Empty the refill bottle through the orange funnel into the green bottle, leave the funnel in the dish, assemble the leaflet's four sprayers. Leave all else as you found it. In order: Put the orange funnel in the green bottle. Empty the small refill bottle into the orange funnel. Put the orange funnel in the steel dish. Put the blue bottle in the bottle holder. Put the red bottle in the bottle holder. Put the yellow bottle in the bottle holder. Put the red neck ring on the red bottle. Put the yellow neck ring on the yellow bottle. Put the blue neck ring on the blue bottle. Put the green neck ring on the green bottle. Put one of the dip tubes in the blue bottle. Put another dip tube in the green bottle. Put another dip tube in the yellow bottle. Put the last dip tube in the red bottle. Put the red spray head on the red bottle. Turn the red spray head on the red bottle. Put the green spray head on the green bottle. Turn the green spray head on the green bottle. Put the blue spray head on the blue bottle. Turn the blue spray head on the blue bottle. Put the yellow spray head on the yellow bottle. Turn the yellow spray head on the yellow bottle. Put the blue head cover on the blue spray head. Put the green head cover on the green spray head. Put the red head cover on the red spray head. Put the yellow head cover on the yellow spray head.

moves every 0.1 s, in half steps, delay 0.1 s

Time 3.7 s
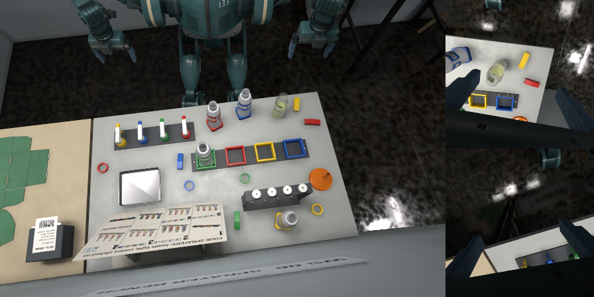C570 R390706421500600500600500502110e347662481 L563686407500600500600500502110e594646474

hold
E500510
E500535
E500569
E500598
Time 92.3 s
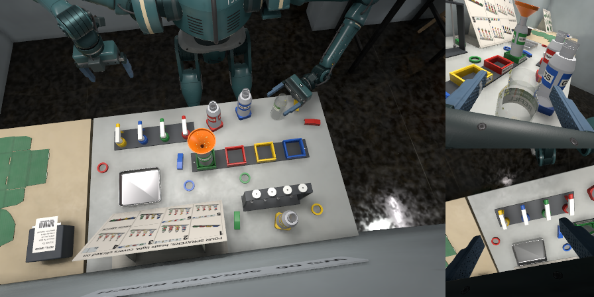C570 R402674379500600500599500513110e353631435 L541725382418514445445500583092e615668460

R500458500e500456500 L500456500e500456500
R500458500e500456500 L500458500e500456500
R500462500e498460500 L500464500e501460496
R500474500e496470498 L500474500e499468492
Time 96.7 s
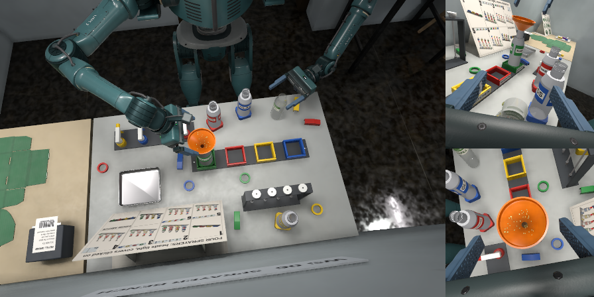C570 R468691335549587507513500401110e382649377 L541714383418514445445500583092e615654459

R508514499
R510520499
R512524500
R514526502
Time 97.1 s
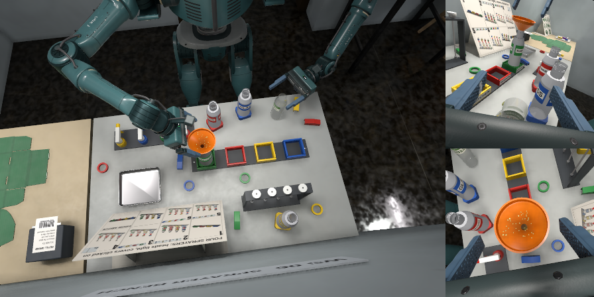C570 R469694335549587507513500401110e383651376 L541714383418514445445500583092e615654459

R514530502
R514530500e509506495
R512526500
R512518502
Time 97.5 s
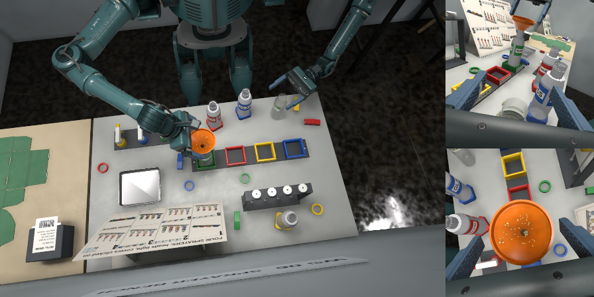C570 R472700335549587507513501401110e384653375 L541714383418514445445500583092e615654459

R508514501
R504510501
R502506500
hold
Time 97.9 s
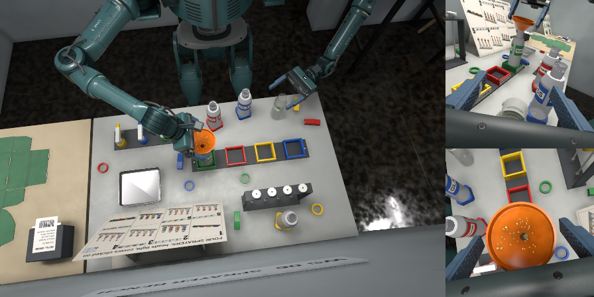C570 R474703335549587507513500401110e386654375 L541714383418514445445500583092e615654459

hold
hold
R500500500500500500497
hold
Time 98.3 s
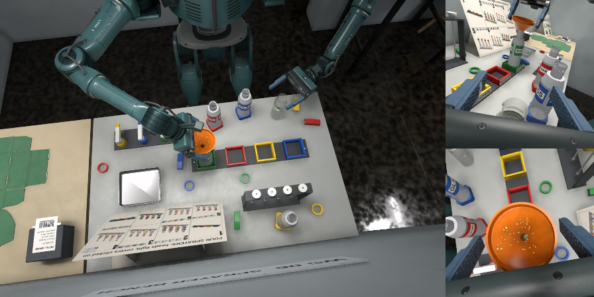C570 R474703335549587507513500401110e386654375 L541714383418514445445500583092e615654459

R500500500500500500497
R500500500500500500497
hold
R500500500500500500497
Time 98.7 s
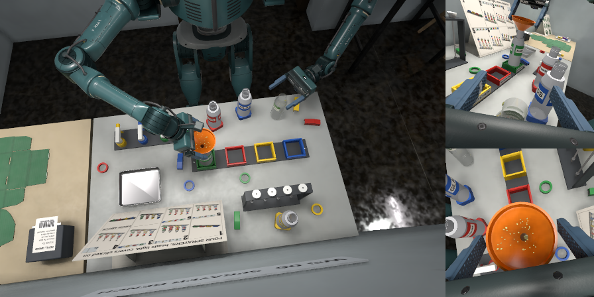C570 R474703335549587507513500401104e386654375 L541714383418514445445500583092e615654459

hold
R500500500500500500497
hold
R500500500500500500497
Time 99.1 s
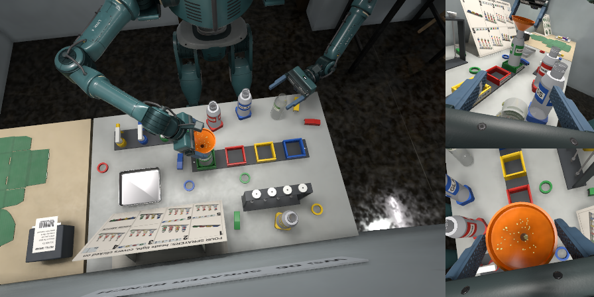C570 R474703335549587507513500401098e386654375 L541714383418514445445500583092e615654459

hold
R500498500500500500497
hold
R500500500500500500497
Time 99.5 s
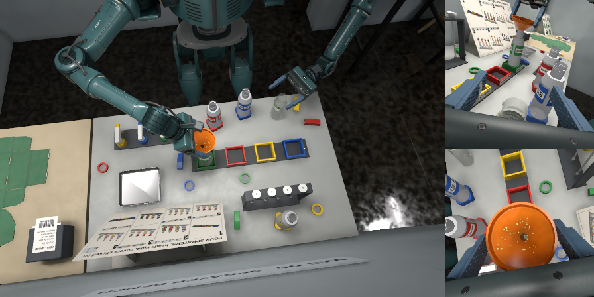C570 R474703335549587507513500401092e386654375 L541714383418514445445500583092e615654459

hold
R498500500500500500497
hold
R500500500500500500497
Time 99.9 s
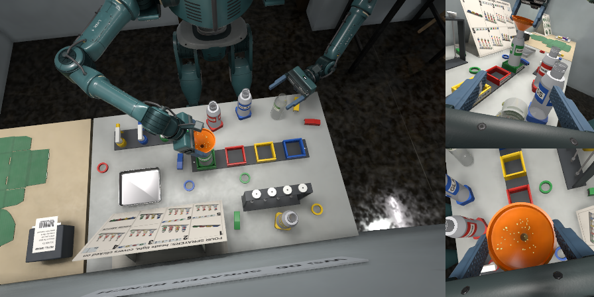C570 R474703335549587507513500401088e386654375 L541714383418514445445500583092e615654459

hold
R500500500500500500497
R500500500500500500497
R500500500500500500497
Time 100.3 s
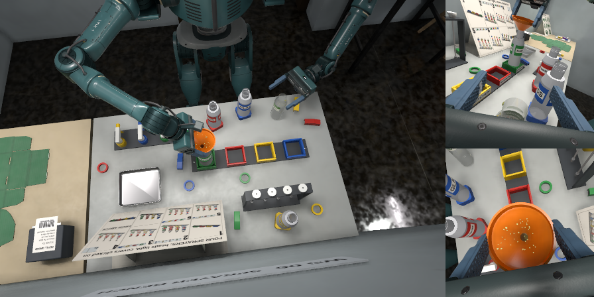C570 R474703335549587507513500401087e386654375 L541714383418514445445500583092e615654459

R500500500500500500497
hold
R500500500500500500497
R500498500500500500496
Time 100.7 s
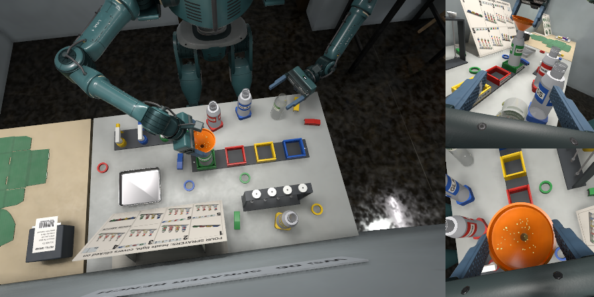C570 R474703335549587507513500401086e386654375 L541714383418514445445500583092e615654459

R500494500
R500486500500500500505
R500478500
R500470500
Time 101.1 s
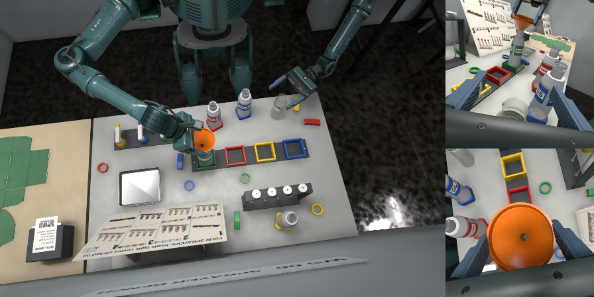C570 R474701335549587507513500401086e386653375 L541714383418514445445500583092e615654459

R500460500
R500454500
R500452500
R494456497
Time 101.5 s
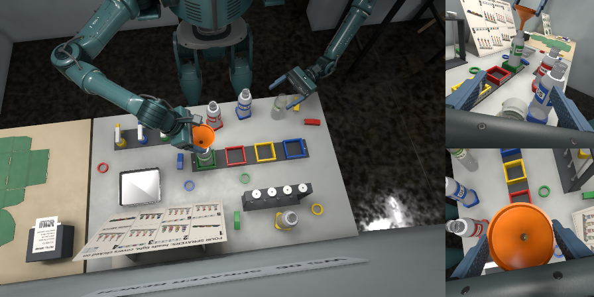C570 R474692335549587507513500401085e386650374 L541714383418514445445500583092e615654459

R487466494
R475480489500500502500
R464496483499500506500
R452512478499500508500
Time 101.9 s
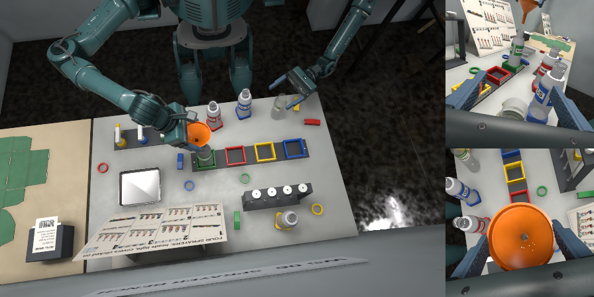C570 R470686333548587507513500401085e385647375 L541714383418514445445500583092e615654459

R443526472499500508500
R436532467499500508500
R433536469499500510500
R433536469499500510500e485502510
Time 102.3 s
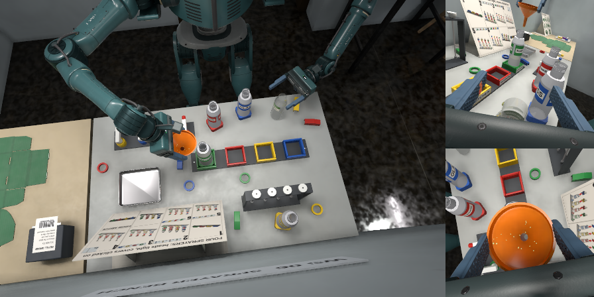C570 R458691327543590506513500401085e382648377 L541714383418514445445500583092e615654459

R433536469499500510500
R432534467499500508500
R432538467499500510500
R433540469497500510500
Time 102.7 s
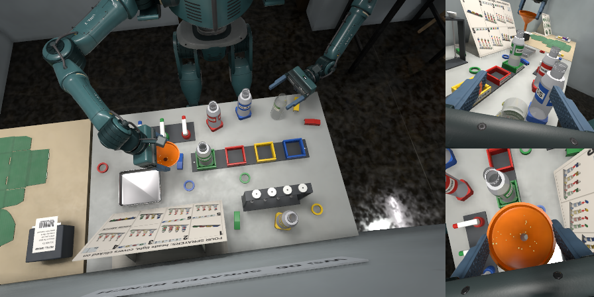C570 R443699321538593505513501401085e379650378 L541714383418514445445500583092e615654459

R437538474496500512500
R443534476498500514500
R452534478498500516500
R464534481497500520500
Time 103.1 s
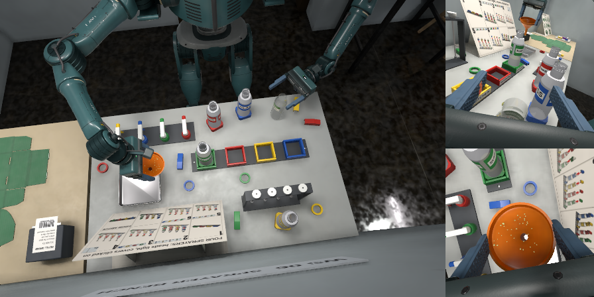C570 R430707315529596504513500401085e379652379 L541714383418514445445500583092e615654459

R474532486497500524500
R479530489497500526500
R483530492495500526500
R485532494495500526500
